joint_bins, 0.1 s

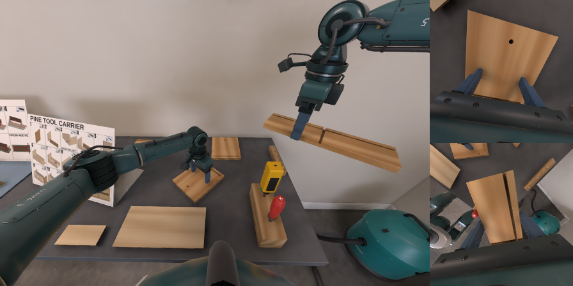R joints 133 40 -120 97 -58 87 -8, 454 -206 343, 0 0 -100, 82 -57 0, 75. L joints 69 15 -84 63 72 -81 7, 547 83 27, 0 0 -100, 66 76 0, 80. Torso joints 436. Base. Head 2 39. Camera 114 3 556, 78 3 -63, 4 -100 0

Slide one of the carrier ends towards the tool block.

128 128 128 128 128 128 128 151 128 123 129 124 127 127 139 185 128 128 128 128 128 128
